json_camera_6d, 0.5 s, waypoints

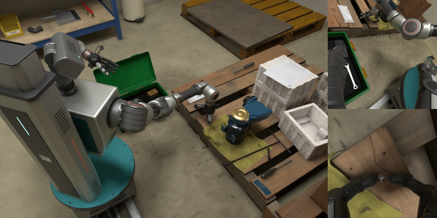R 286 63 1657, 4 67 74, -4 -74 67, 18, tips 0 -18 129, 23 102 129, 0 17 131, -23 103 129. L -306 -222 1489, 82 56 12, -10 35 -93, 126, tips 0 76 145, 23 -74 147, 0 -74 147, -23 -74 147. Base. Camera 1399, -4 -69 -72
{"right": {"position": [0.286, 0.063, 1.657], "rotation": [-0.998, 0.060, 0.004, -0.042, -0.739, 0.672], "gripper": 0.018, "thumb": [0.000, -0.018, 0.129], "index": [0.023, 0.102, 0.129], "middle": [0.000, 0.017, 0.131], "ring": [-0.023, 0.103, 0.129]}, "left": {"position": [-0.306, -0.222, 1.489], "rotation": [0.561, -0.753, -0.345, -0.098, 0.353, -0.930], "gripper": 0.126, "thumb": [0.000, 0.076, 0.145], "index": [0.023, -0.074, 0.147], "middle": [0.000, -0.074, 0.147], "ring": [-0.023, -0.074, 0.147]}, "base": [0.000, 0.000, 0.000]}

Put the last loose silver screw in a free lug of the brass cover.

{"right": {"position": [0.286, 0.067, 1.661], "rotation": [-0.998, 0.060, 0.005, -0.041, -0.740, 0.671], "gripper": 0.009, "thumb": [0.000, -0.014, 0.129], "index": [0.023, 0.102, 0.129], "middle": [0.000, 0.012, 0.131], "ring": [-0.023, 0.103, 0.129]}, "left": {"position": [-0.306, -0.222, 1.489], "rotation": [0.561, -0.753, -0.345, -0.098, 0.353, -0.930], "gripper": 0.126, "thumb": [0.000, 0.076, 0.145], "index": [0.023, -0.074, 0.147], "middle": [0.000, -0.074, 0.147], "ring": [-0.023, -0.074, 0.147]}, "base": [0.000, 0.000, 0.000]}
